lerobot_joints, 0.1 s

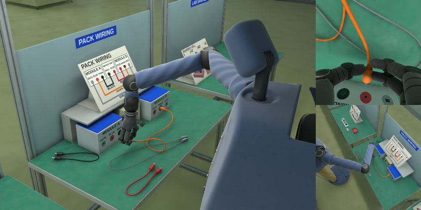R joints 88 57 -102 103 -74 -9 47, 750 -413 73, 10 -2 -99, 3 100 -2, 9, tips 0 -18 158, 15 13 160, -15 16 161. Torso joints 791. Base. Camera -50 917 1124, 38 -80 -47, -90 -43 1
{"j1.pos": 88.3, "j2.pos": 56.8, "j3.pos": -101.7, "j4.pos": 102.7, "j5.pos": -74.4, "j6.pos": -9.2, "j7.pos": 47.0, "grip.pos": 6, "thumb_x.pos": 0.0, "thumb_y.pos": -17.5, "thumb_z.pos": 158.5, "index_x.pos": 15.2, "index_y.pos": 12.5, "index_z.pos": 159.7, "middle_x.pos": -15.2, "middle_y.pos": 16.0, "middle_z.pos": 160.5, "t1.pos": 791.3, "forward.pos": 0.0, "left.pos": 0.0, "turn_left.pos": 0.0}

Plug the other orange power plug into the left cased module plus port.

{"j1.pos": 86.6, "j2.pos": 54.4, "j3.pos": -101.7, "j4.pos": 98.6, "j5.pos": -72.2, "j6.pos": -9.1, "j7.pos": 43.7, "grip.pos": 0, "thumb_x.pos": 0.0, "thumb_y.pos": -5.5, "thumb_z.pos": 151.5, "index_x.pos": 15.2, "index_y.pos": 2.5, "index_z.pos": 154.7, "middle_x.pos": -15.2, "middle_y.pos": 5.0, "middle_z.pos": 155.4, "t1.pos": 791.3, "forward.pos": -0.1, "left.pos": 0.2, "turn_left.pos": 0.0}
